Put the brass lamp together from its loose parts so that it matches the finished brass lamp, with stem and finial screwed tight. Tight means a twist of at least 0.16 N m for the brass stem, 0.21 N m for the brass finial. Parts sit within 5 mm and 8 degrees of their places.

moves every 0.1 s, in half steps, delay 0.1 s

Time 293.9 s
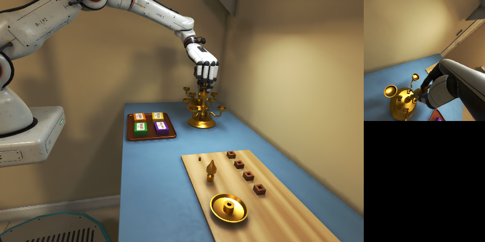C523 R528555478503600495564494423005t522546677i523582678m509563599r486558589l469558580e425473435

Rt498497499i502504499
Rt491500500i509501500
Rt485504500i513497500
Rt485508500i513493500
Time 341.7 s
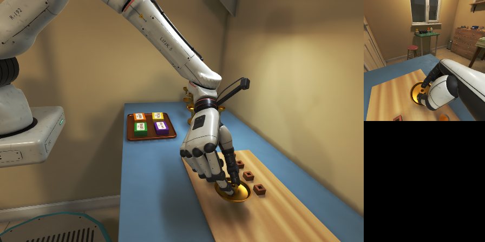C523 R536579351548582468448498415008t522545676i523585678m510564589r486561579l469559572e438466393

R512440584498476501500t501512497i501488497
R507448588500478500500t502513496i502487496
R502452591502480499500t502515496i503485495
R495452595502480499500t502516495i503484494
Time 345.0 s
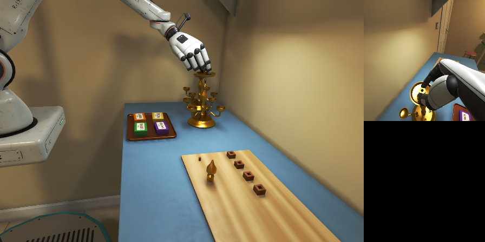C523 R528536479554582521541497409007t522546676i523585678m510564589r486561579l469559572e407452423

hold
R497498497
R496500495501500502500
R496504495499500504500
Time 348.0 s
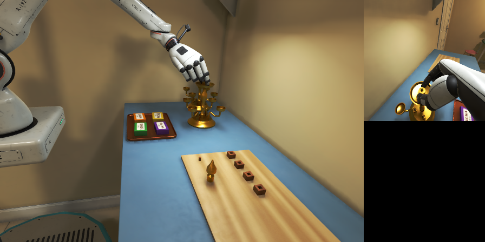C523 R527547479552583521541498409010t523544676i523586678m510564589r486561579l469559572e410454426

Rt500497500i500502500
Rt499492500i499508500m500498506r500497504l501498504
Rt498491501m500499506r500496505l500498504
Rt497491501m499499511r500497509l501497508
Rt497492501m499500506r500499507l500499505
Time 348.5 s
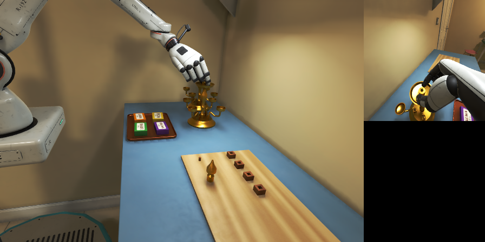C523 R527547479552583521541498409018t523539676i522594678m509562594r486558584l469557576e410454426

R495488497t497492501i499502500m500501505r500500506l500500504
R491468497498500501500t496492501m500500503r500500503l501500502
R492460486i499500500m500500503r500500503l501500502
R496466466497502503500t500502500m500500503l501500502
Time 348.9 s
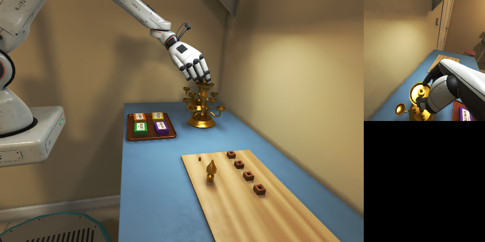C523 R526543478552583520541497409027t520531677i521597678m509562602r486557592l469556582e408452424

R502486437495504510500t501506500m500500503r500500502l500500502
R505502413492506515500
R507512396492506515500t501503500l500499501
R509514389492506515500i500499500l501499501
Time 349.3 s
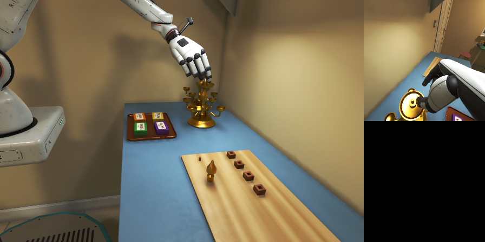C523 R526542463545588515538496408021t521536677i521596678m509562604r486557594l469556584e408449417

R507514389492508515500
R507514396492508515500
R503518399492508515500
R505524396492508515500m500500501
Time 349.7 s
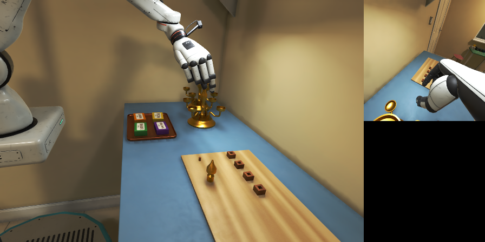C523 R527546439535593508534496406021t521537677i521596678m509562605r486557594l470555585e409448410

R503524397492508515500
R500526394494510516500
R499524392494510516500
R499522392494508514500
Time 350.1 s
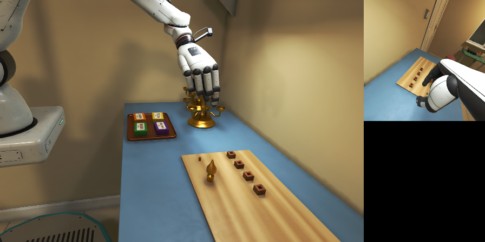C523 R527552419525597503530496405021t521537677i521596678m509561605r486557594l470555585e411448406

R499524392496508514500
R498530396496510516500
R499534398496510516500
R501536398498510515500
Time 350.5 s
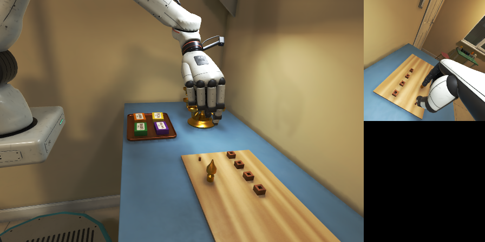C523 R526558396513599500524497403021t521537677i521596678m509561605r486557594l470555585e416449400

R500536402500508513500
R497536413499506511500
R496534438498504509500
R499538469
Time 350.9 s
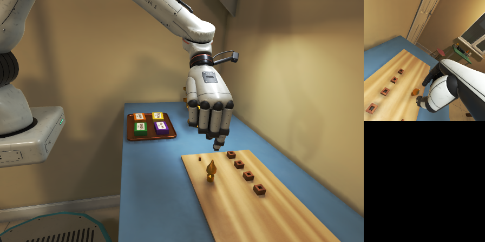C523 R525566375502600500519499402021t521537677i521596678m509561605r486557594l470555585e422452394

R502534491
R500516500
hold
hold
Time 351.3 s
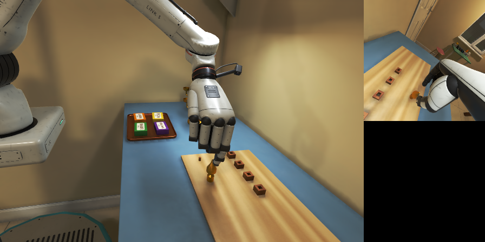C523 R525573371500600499518499402021t521537677i521596678m509561605r486557594l470555585e426455392

R498498499
hold
hold
R498498501
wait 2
R498498501
hold
R498502501t500499500i500501500
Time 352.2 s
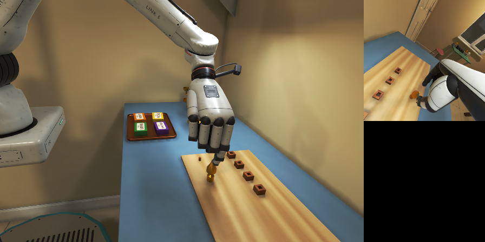C523 R525573371501600499518499402021t521537677i521596678m509561605r486557594l470555585e426455393

R499518504t500496500i500504500
R500534508
R502544506
R500546500
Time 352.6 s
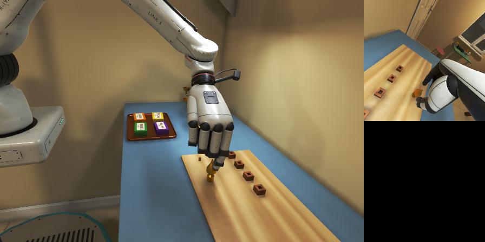C523 R526578372501600499518499402026t521533677i522599678m509562606r486557594l470555585e428456393

R499538498
R499526498
R498512501
hold
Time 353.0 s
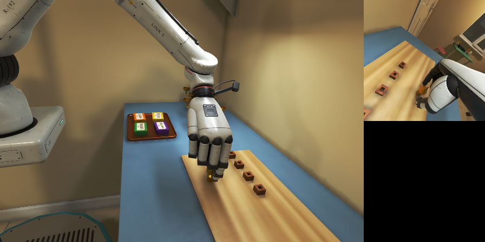C523 R526586372501600499518499402027t521533677i521600678m509562606r486557594l470555585e432460394

hold
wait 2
R499498498500502500500t501505500i500496500
Rt501507500i500494500
Rt500507500i500493500
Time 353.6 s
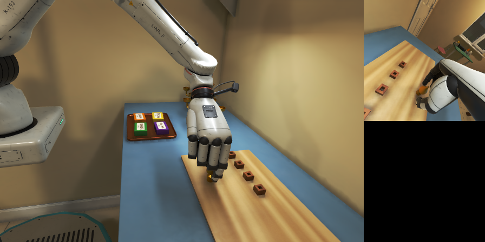C523 R526586372501600499517499401023t521536677i522598679m509562605r486557594l470555585e432460394

Rt500506500i500493500
Rt500505500i500493500
Rt500505500i500493500
R498498501t500505499i500498499
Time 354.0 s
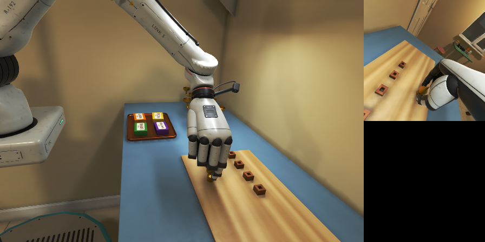C523 R526586372501600499517499401012t522543677i522591679m509562605r486557594l470555585e432460394

Rt500504499i501494498
Rt501509497i502488496m500500496r500500496l500501497
Rt501514496i503483495l501500496
R498494501t501515495i502483495m500500495r500500496l501501496
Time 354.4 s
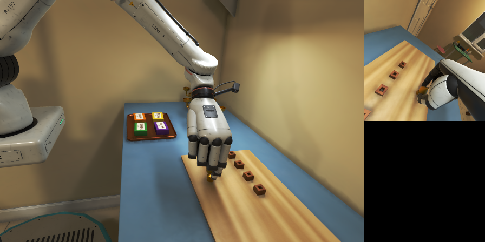C523 R526586372501600499517499401010t522544677i522589678m509562605r486557593l470555584e432460394

R498480501m500500495r500500496l501501496
R499464504500498500500t501515496r500500496
R499456519500494500500m500500496r500501496l500501497
R501456537500490500500m500500496r500501496l500501497
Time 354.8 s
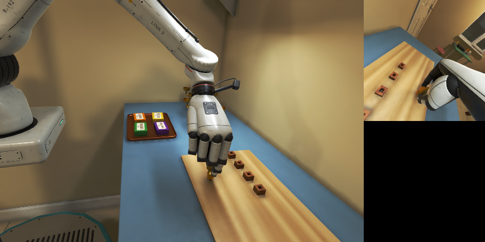C523 R526581372501600499518499402009t522544676i522588678m510562598r486557587l470557578e429458394

R503454560500484500500
R502452577500478500500m500500496r499501496l500501497
R500452590500474500500
R499452596500476500500m500501496r500501497l500501498
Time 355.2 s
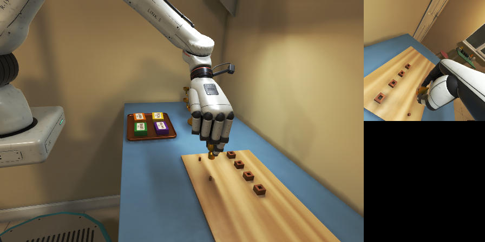C523 R527573384501600499529499404010t522544677i522588678m510562594r486558583l470558575e425455397

R500448598501478502500r500502498
R501450596502480501500
R501452594502480501500
R498452592502480499500m499501499r499502499
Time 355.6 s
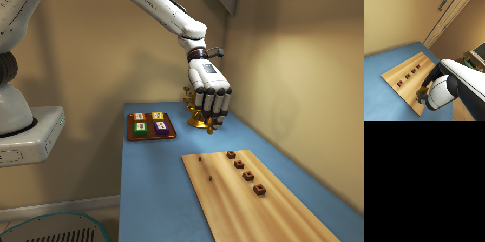C523 R527563405501600498545498411010t522544677i522588678m510563590r486560580l469559573e420452403

R499454594502478499500
R499456596502478499500
R501456594502478501500
R500452592502478501500
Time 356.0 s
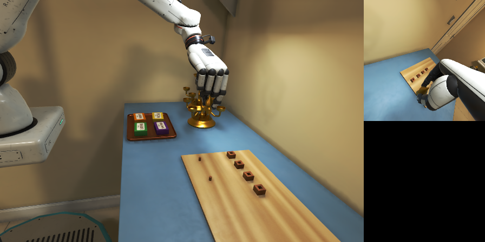C523 R527552429501600498560498420011t522544677i522588678m509564589r485561579l469559573e416451410

R498452592502480499500
R496452593502480499500
R498450592502478499500
R500448592502476499500
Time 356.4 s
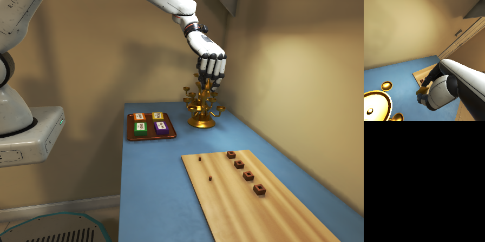C523 R527543447501600498571498429011t522544677i522588678m509564589r485561579l469559573e415452414

R498452592502476499500
R494456593504474499500
R495460587504474499500
R499468573502476499500
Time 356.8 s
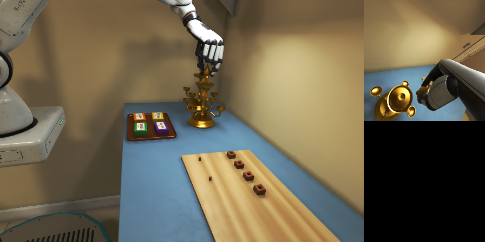C523 R527533468501600499582498443011t522544677i522588678m509564589r485561579l469559573e415455420

R501492546502484499500
R501514516
R502514501
hold
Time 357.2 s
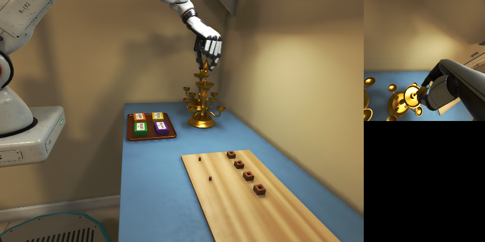C523 R527531479501600499589498454011t522544677i522588678m509564589r485561579l469559573e416457424

R499496496
hold
hold
hold
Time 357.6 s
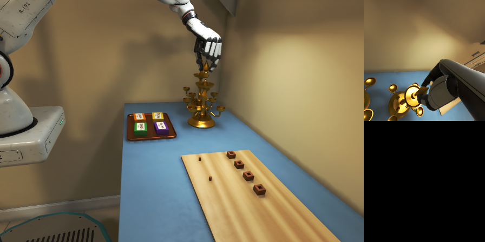C523 R527532479502600500588499453011t522544677i522588678m509564589r485561579l469559573e416457424

R499496496
hold
R501496496
hold
R499498496
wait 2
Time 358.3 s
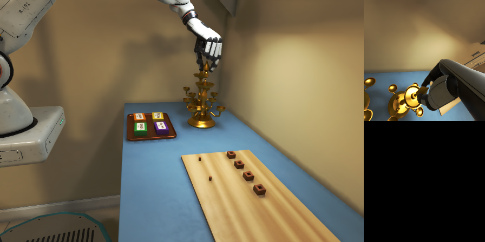C523 R527532479502600500588499453011t522544677i522588678m509564589r485561579l469559573e416457424

R499502498499498502500
R499506498
R501506498500500500500
R499504498
R497506497
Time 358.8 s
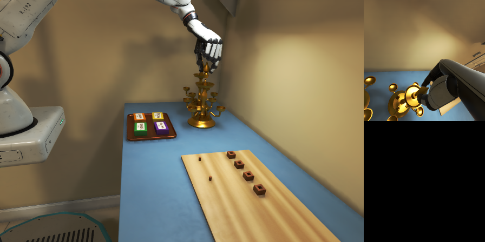C523 R528534479501600499589499454011t522544677i522588678m509564589r485561579l469559573e417458424

R497508497
R497506497
R499506496
R499506496
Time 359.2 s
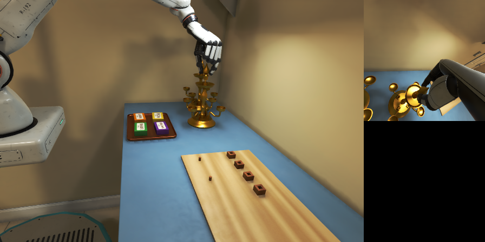C523 R527536479501600499589499454011t522544677i522588678m509564589r485561579l469559573e417458424

R499504496
hold
hold
hold
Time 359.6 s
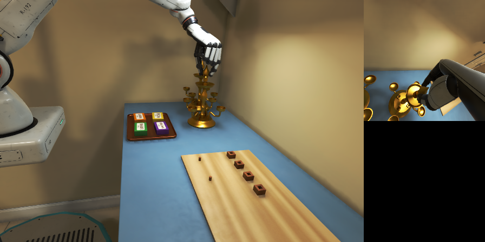C523 R527537479501600499589499454011t522544677i522588678m509564589r485561580l469559573e417458424

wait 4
Ri502485496m500500501r500500501l500500501
Rt501502499i501498499m500500502r500499502l500499502
Rt500495500i500505500m500500503r500499503l501499503
Rt496496500i504504500m500500504r500499503
Rt488500500i510501500m500499504l501500502
Rt483505500i515495500r500500502l501500502
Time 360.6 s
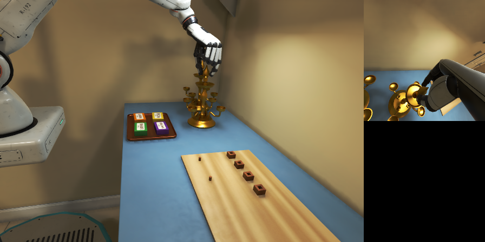C523 R527537478501600499589499454016t521540677i523591678m509564592r486560583l469558576e417458424

Rt484509500i514492500m500500502r500500502
Rt493509500i507491500m500500502r500500502l500500502
Rt504512499i499489498
Rt511514498i493486496
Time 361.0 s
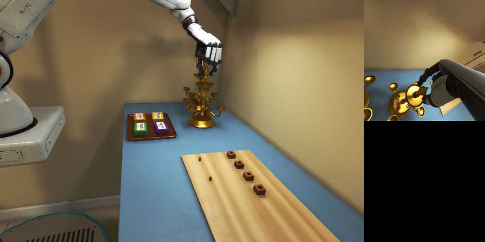C523 R527537478501600499589499454002t503550677i540582678m509563596r486560586l469558578e417458424

Rt512514498i493486495m500500501r500500501
R499496498t513509499i494490496l501499501
Rt514509499i494490496m500500501
Rt515509498i494490496l501500501
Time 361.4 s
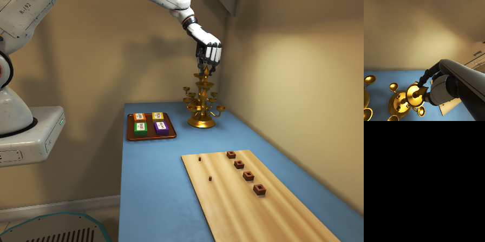C523 R527537479501600499589499454000t505552677i537580678m509563597r486560587l469558579e417458424

Rt515511497i493489495m500500501
Rt516512496i493489495r500499501
Rt516514496i493488495
Rt514515495i494486495
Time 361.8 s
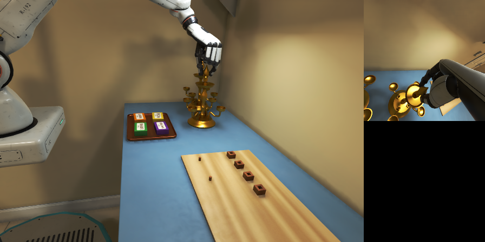C523 R527537478501600499589499454007t511546677i531585678m509563598r486559587l469557580e417458424

Rt512517495i496485495
Rt510518495i499485495
Rt503499500i499503500
Rt501496499i499506500
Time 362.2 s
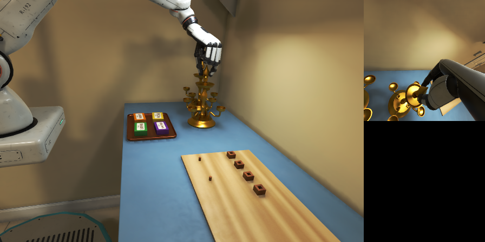C523 R527537478501600499589499454010t520544677i522587678m509563598r486559588l469558580e417458424

Rt499496499i501505499
Rt493499500i508502500
Rt486504500i514497500
Rt483508500i515492500
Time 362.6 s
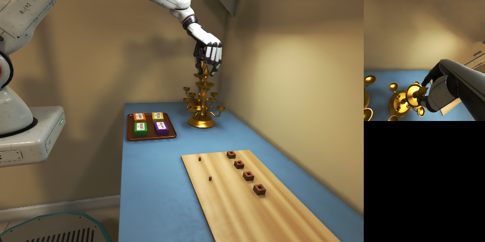C523 R527537479501600499589499454017t518540677i525592678m509563598r486559588l469558580e417458424

Rt489509500i510491500
Rt499510500i501490499
Rt509514499i495487497
Rt512515498i493485496
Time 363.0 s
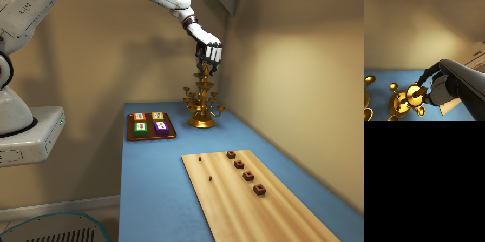C523 R527537479501600499589499454000t504551677i539580678m509563598r486559588l469558580e417458424

Rt513510499i494490497
Rt514509498i494490496
Ri494490496
Rt514511497i493490495
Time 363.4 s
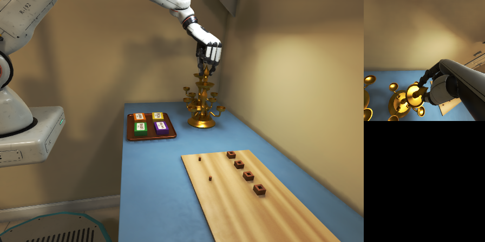C523 R527537478501600499589499454002t507549677i536581679m509563598r486559588l469558580e417458424

Rt515513496i493489494
Rt515514495i493488494
Rt514515495i494487495
Rt513517495i496486495
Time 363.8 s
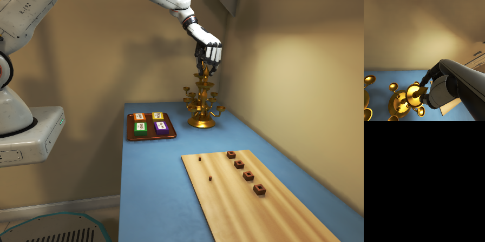C523 R527537478501600499589499454009t515544677i527586678m509563598r486559588l469558580e417458424

Ri498485495
Rt503500499i498502500
Rt501497499i499505500
Rt500496499i500505500
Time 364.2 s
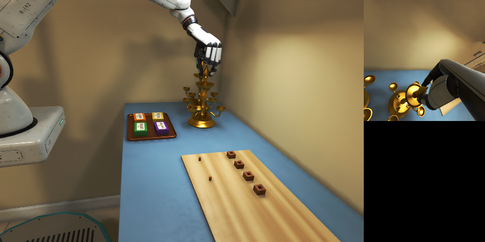C523 R527537478501600499589499454011t521543677i522587678m509563598r486559588l469558580e417458424

Rt495498500i505503500
Rt488502500i512499500
Rt484507500i516494500
Rt486509500i513492500
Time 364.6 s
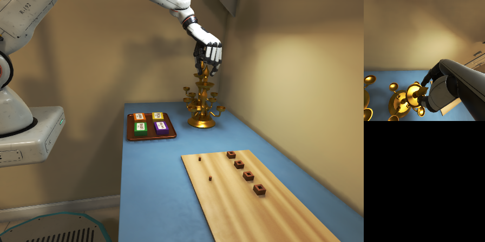C523 R527537479501600499589499454016t515540677i528591678m509563598r486559588l469558580e417458424

Rt495509500i505491499
Rt505512499i497488497
Rt511515498i493485496
Rt514510499i494489497
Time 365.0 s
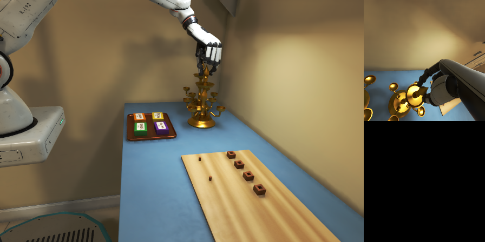C523 R527537479501600499589499454000t504551677i539579677m509563598r486559588l469558580e417458424

Ri494490497
Rt514510498i494490496
Rt513511497i493490495
Rt514512496i493489495
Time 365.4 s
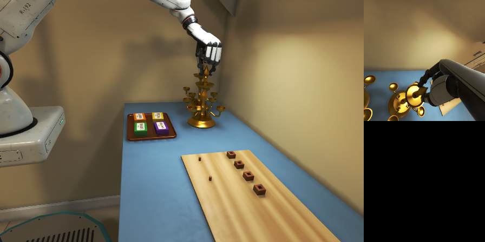C523 R527536478501600499589499454003t508548677i535581678m509563598r486559588l469558580e417458424

Rt514513496i493489495
Rt514515495i494488495
Rt513516495i495487495
Rt512517495i497486495
